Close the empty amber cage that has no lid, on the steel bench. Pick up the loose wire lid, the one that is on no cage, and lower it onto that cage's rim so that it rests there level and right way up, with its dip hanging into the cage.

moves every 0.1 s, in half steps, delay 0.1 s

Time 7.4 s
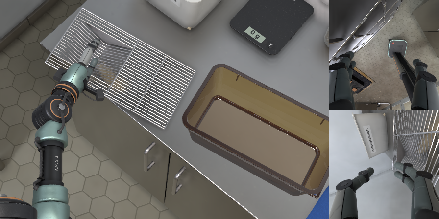C566 R464797423535537586470591473046t500468646i512531647m488531647e452764293 L305712335500600500600500508126t500575645i512426647m488426647e267637267

R496518485444526483500
R495518483438518484500
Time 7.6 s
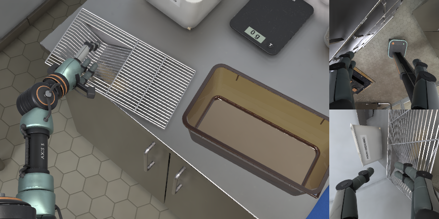C566 R464799422547550573472587459046t500468646i512531647m488531647e445763298 L305712335500600500600500508126t500575645i512426647m488426647e267637267

R495518479437510488500
R497518479442504493500
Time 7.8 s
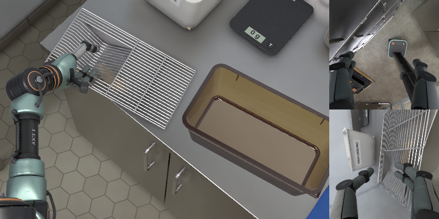C566 R463802420553562558474577442046t500468646i512531647m488531647e441761305 L305712335500600500600500508126t500575645i512426647m488426647e267637267

R499518480450498496500
R499516482458496499500
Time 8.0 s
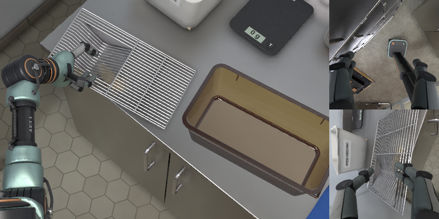C566 R463804417555571544475564428046t500468646i512531647m488531647e440759311 L305712335500600500600500508126t500575645i512426647m488426647e267637267

R500512484465496501500
R500506488476496500500
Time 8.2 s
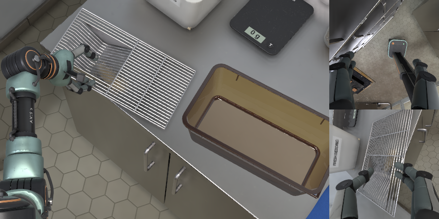C566 R462806415554577534476553419046t500468646i512531647m488531647e440758315 L305712335500600500600500508126t500575645i512426647m488426647e267638267

R500504490484498501500
hold
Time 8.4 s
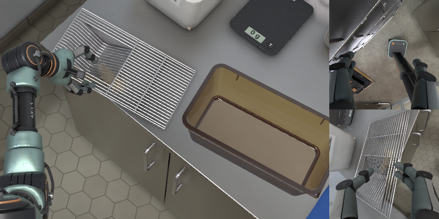C566 R462807414554579529477546414046t500468646i512531647m488531647e440756318 L305712335500600500600500508126t500575645i512426647m488426647e267638267

hold
R502498498500500500500
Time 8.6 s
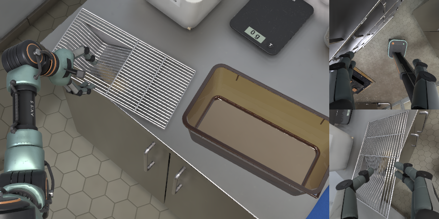C566 R462807414553580527477544413046t500468646i512531647m488531647e440756319 L305712335500600500600500508126t500575645i512426647m488426647e267638267

hold
R502502498
R500516500
R498530500500498500500
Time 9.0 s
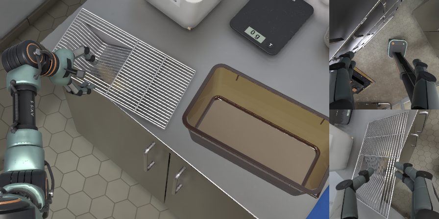C566 R462807414553580527477544413046t500468646i512531647m488531647e440756319 L305712335500600500600500508126t500575645i512426647m488426647e267637267

R496546499
R494552499502498500500
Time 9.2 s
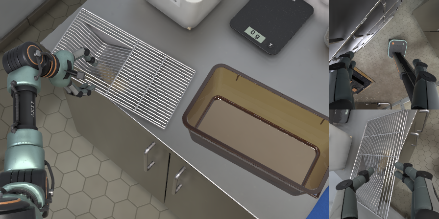C566 R462811414553580527477544413046t500468646i512531647m488531647e440756319 L305712335500600500600500508126t500575645i512426647m488426647e267637267

R494552501
R495544503
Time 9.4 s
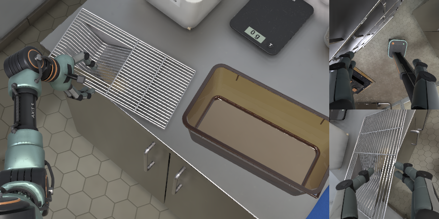C566 R461816414553580528478545413046t500468646i512531647m488531647e440755320 L305712335500600500600500508126t500575645i512426647m488426647e267637267

R499536508
R502524510
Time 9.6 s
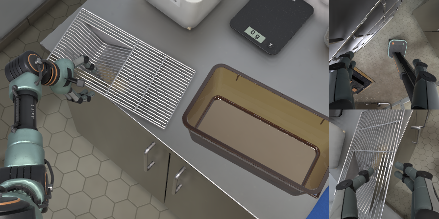C566 R460821415553580528478545413046t500468646i512531647m488531647e440754322 L305712335500600500600500508126t500575645i512426647m488426647e267637267

R506514511
R507506509
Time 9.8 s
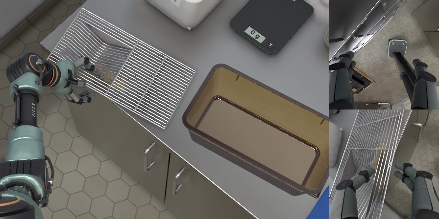C566 R460824416553580528478545413046t500468646i512531647m488531647e440753325 L305712335500600500600500508126t500575645i512426647m488426647e267637267

hold
hold
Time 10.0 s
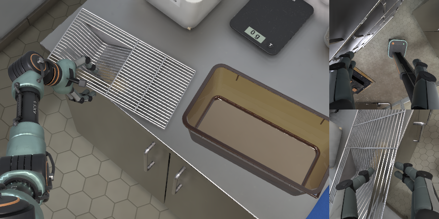C566 R461825417553580528478545413046t500468646i512531647m488531647e441752326 L305712335500600500600500508126t500575645i512426647m488426647e267638267

hold
hold
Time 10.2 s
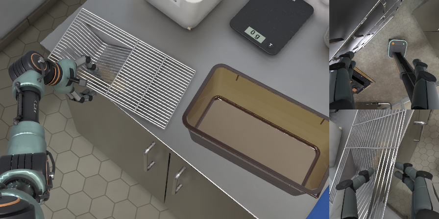C566 R461825417553580528478545413046t500468646i512531647m488531647e441752327 L305712335500600500600500508126t500575645i512426647m488426647e267638267

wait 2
R503498496
hold
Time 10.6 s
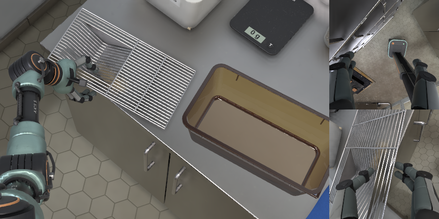C566 R461825417553580528478545413046t500468646i512531647m488531647e441752327 L305712335500600500600500508126t500575645i512426647m488426647e267638267

hold
R502498498
Rt500503500i500497500m500497500
R504500501t500506500i500495500m500495500
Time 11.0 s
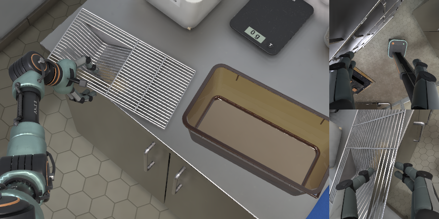C566 R461825417553580528478545413046t500468646i512531647m488531647e441752326 L305712335500600500600500508126t500575645i512426647m488426647e267638267

R505502505i500495500m500495500
R505504507t500506500i500495500m500495500
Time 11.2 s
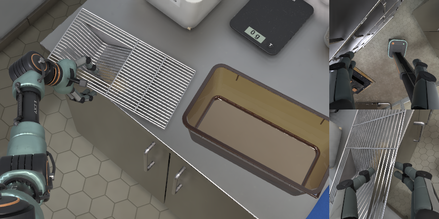C566 R461826417553580528478545413042t500470646i512529647m488529647e441752327 L305712335500600500600500508126t500575645i512426647m488426647e267638267

R505504507t500506500i500495500m500495500
R505504505t500506500i500495500m500495500
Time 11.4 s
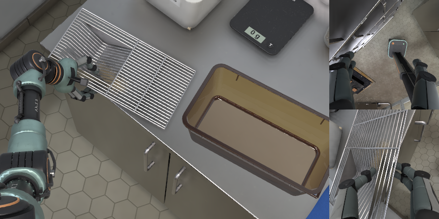C566 R461826418553580528478545413035t500474646i512526647m488526647e441751328 L305712335500600500600500508126t500575645i512426647m488426647e267638267

R505502505t500506500i500495500m500495500
R504502503t500506500i500495500m500495500
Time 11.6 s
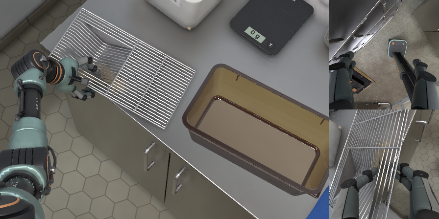C566 R462827419553580528478545413029t500478646i512523647m488523647e441750329 L305712335500600500600500508126t500575645i512426647m488426647e267638267

Rt500506500i500495500m500495500
R502498500t500506500i500495500m500495500
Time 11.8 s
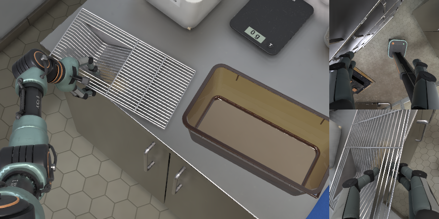C566 R462827420553580528478545413023t500481646i512521647m488521647e441750330 L305712335500600500600500508126t500575645i512426647m488426647e267638267

Rt500506500i500495500m500495500
Rt500506500i500495500m500495500
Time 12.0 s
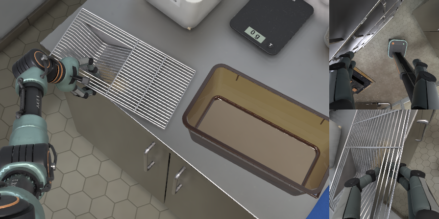C566 R462827420553580528478545413016t500485646i512518647m488518647e441749331 L305712335500600500600500508126t500575645i512426647m488426647e267638267

Rt500506500i500495500m500495500
Rt500506500i500495500m500495500
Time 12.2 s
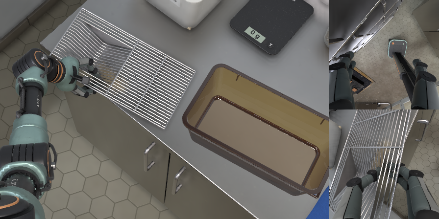C566 R462827420553580528478545413010t500488646i512515647m488515647e441749331 L305712335500600500600500508126t500575645i512426647m488426647e267638267

Rt500505500i500499500m500495500
Rt500501500m500495500
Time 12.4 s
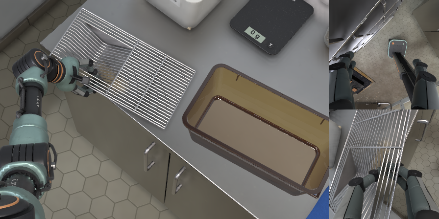C566 R462827420553580528478545413005t500491646i512513647m488513647e441749331 L305712335500600500600500508126t500575645i512426647m488426647e267638267

Rt500510495i500492497m500493497
Rt500522487i500481492m500484492
Rt500528481i500476488m500478488
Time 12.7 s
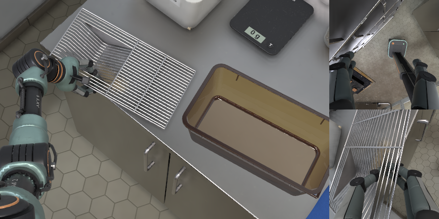C566 R462827420553580528478545413003t500492646i512513647m488511647e441749331 L305712335500600500600500508126t500575645i512426647m488426647e267638267

Rt500523486i500482492m500482491
Rt500521488i500485494
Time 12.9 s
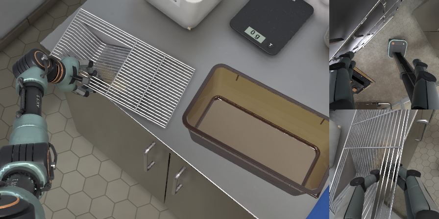C566 R462828420553580528478545413000t500494645i512510646m488510646e441749331 L305712335500600500600500508126t500575645i512426647m488426647e267638267

Rt500524485i500483492m500481490
Rt500521488i500486494m500483492
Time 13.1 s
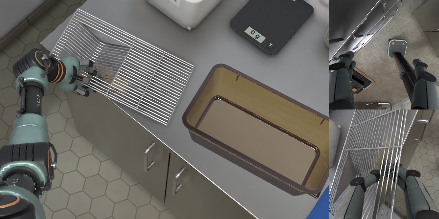C566 R462827420553580528478545413000t500495645i512509645m488510646e442749331 L305712335500600500600500508126t500575645i512426647m488426647e267638267

R500492498t500524485i500483492m500480490
R502486498t500522486i500484493m500481491
R501476496499500496500t500521488i500485494m500483492
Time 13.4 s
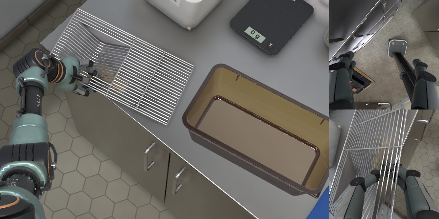C566 R462827420553580528478545413000t500495645i512509645m488510646e442749331 L305712335500600500600500508126t500575645i512426647m488426647e267638266

R501468496497500491500
R498460498496500487500t500524485i500483492m500480491
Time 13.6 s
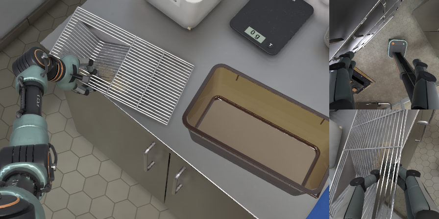C566 R462825420554580527478544413000t500495645i512509645m488510646e441750330 L305712335500600500600500508126t500575645i512426647m488426647e267638266

R500458498494500485500t500526483i500481491m500478489
R500460498494500485500t500529480i500479489m500476487
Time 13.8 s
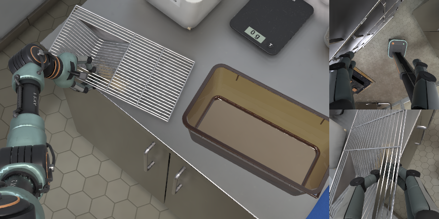C566 R462821420557578526480543412000t500495645i512509646m488510646e440750330 L305712335500600500600500508126t500575645i512426647m488426647e267638266

R500466498496500489500
R500476498497500493500
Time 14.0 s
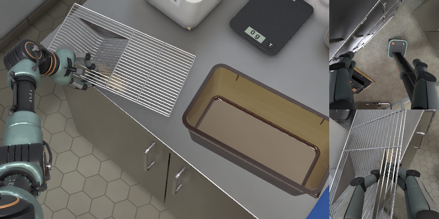C566 R462817420561576524482542411000t500495644i512509645m488510645e439749331 L305712335500600500600500508126t500575645i512426647m488426647e267638267

Rm500476488
hold
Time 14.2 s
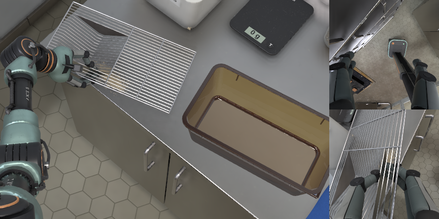C566 R462815420562575523483541410000t500495644i512509645m488510645e438749331 L305712335500600500600500508126t500575645i512426647m488426647e267638267

R503498496502500498500
hold
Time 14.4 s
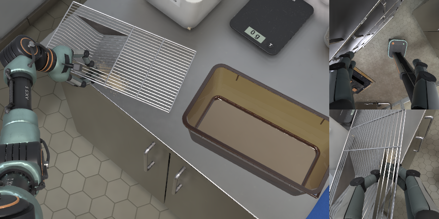C566 R462815420562575523483541410000t500495644i512509645m488510645e438749331 L305712335500600500600500508126t500575645i512426647m488426647e267638267

hold
R502486498500502498500
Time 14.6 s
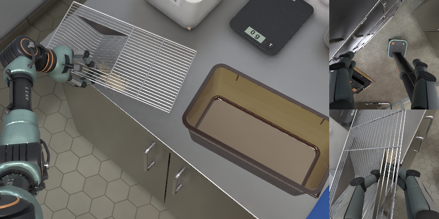C566 R462815420563575523484541410000t500495644i512509645m488510645e438749331 L305712335500600500600500508126t500575645i512426647m488426647e267638266

R505472497499502496500
R511454496495504495500
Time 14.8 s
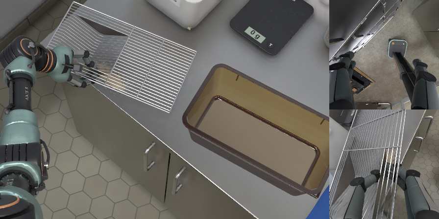C566 R462814420563574523483541410000t500495644i512509645m488510645e438749331 L305712335500600500600500508126t500575645i512426647m488426647e267638266

R516442490493506493500
R533430485493508493500
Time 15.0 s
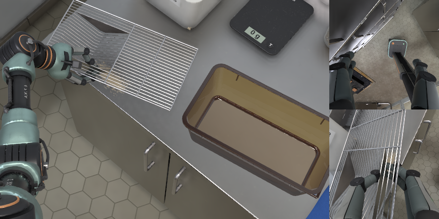C566 R463810420564574520483540410000t500495644i512509645m488510645e438749331 L305712335500600500600500508126t500575645i512426647m488426647e267638266

R550426475495508493500
R574436465499508494500
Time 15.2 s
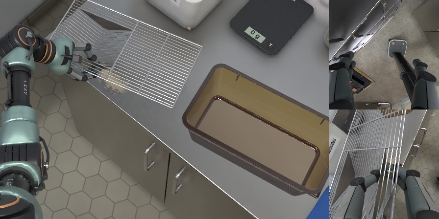C566 R466803418566573517481538409000t500495644i512509645m488510645e439749330 L305712335500600500600500508126t500575645i512426647m488426647e267638266

R592450456501508496500
R607460448502506498500
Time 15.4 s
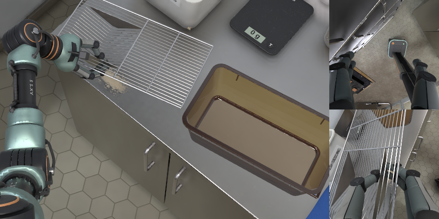C566 R473796415568572514480537409000t500495644i512509645m488510645e442752327 L305712335500600500600500508126t500575645i512426647m488426647e267638266

R612466445504504499500
R608474442506502499500
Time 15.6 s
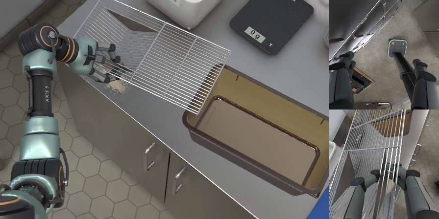C566 R484792410568572513477538410000t500495644i512509645m488510645e450755323 L305712335500600500600500508126t500575645i512426647m488426647e267638266

R609476438
R605480437504502499500
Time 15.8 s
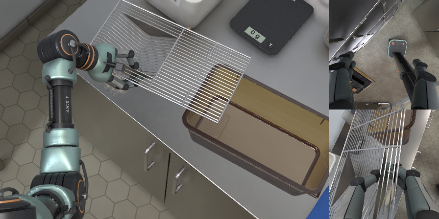C566 R495789404568572514477539411000t500495644i512509645m488510645e460757316 L305712335500600500600500508126t500575645i512426647m488426647e267638266

R607482436
R607484434502500498500
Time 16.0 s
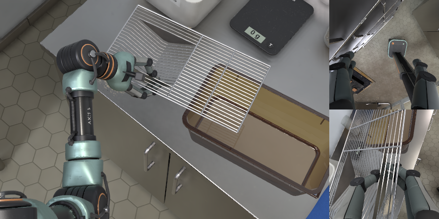C566 R506788398568572515477541412000t500495644i512509645m488510645e471757310 L305712335500600500600500508126t500575645i512426647m488426647e267638267

R601486435
R593488436498500502500
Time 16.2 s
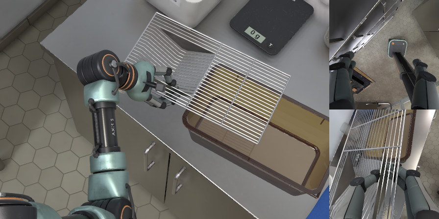C566 R517786391568571515477541412000t500495644i512509645m488510645e484755303 L305712335500600500600500508126t500575645i512426647m488426647e267638267

R587490437496500501500
R580492440491500503500
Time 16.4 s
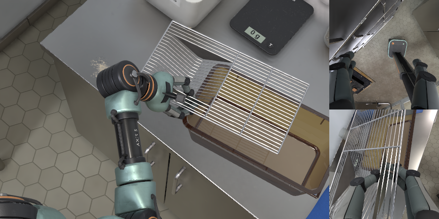C566 R527785384568572515477540412000t500495644i512509645m488510645e498748296 L305712335500600500600500508126t500575645i512426647m488426647e267638267

R572496442490500502500
R561496449487500504500
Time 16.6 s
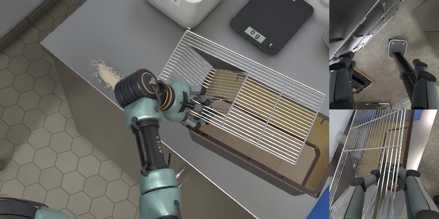C566 R536785378567573513476538410000t500495644i512509645m488510645e509739291 L306712335500600500600500508126t500575645i512426647m488426647e267637267

R549498455485500504500
R540498462487500504500
